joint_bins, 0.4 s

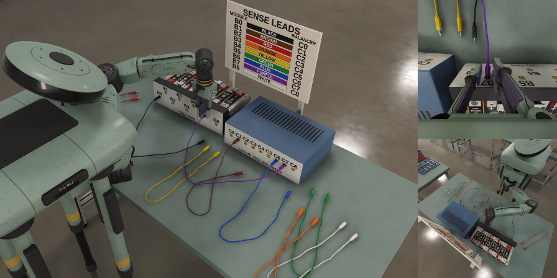R joints -57 107 79 101 -108 -97 -50, 713 34 106, 1 1 -100, -7 100 0, 22. Torso joints 564. Base. Camera -273 -847 1138, 56 49 -67, 66 -75 0

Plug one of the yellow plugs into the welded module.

124 135 114 157 112 128 105 46 129 128 128 128
